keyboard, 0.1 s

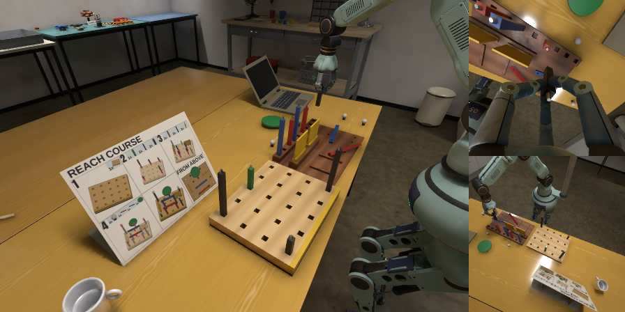R 368 407 1062, 0 100 2, 59 -1 80, 9, tips 0 -10 144, 13 5 145, -13 5 145. Base. Camera 1373, -1 58 81, 100 1 0

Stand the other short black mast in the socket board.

> a9 f1 s21 x9 index 0 1 0 middle 0 1 0
